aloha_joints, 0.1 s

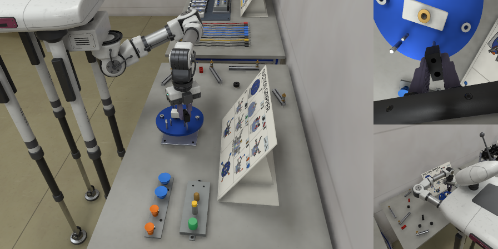R joints -23 106 78 120 70 92 -33, 546 -255 143, 0 0 -100, 91 41 0, 20. Torso joints 607. Base. Camera 607 -1133 820, -5 77 -63, 100 2 -5
[-0.407, 1.847, 1.362, 2.103, 1.230, 1.606, -0.578, 0.18, 0.607, 0.000, 0.000, 0.000]

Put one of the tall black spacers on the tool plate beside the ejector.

[-0.408, 1.847, 1.363, 2.106, 1.232, 1.604, -0.581, 0.00, 0.607, 0.000, 0.000, 0.000]
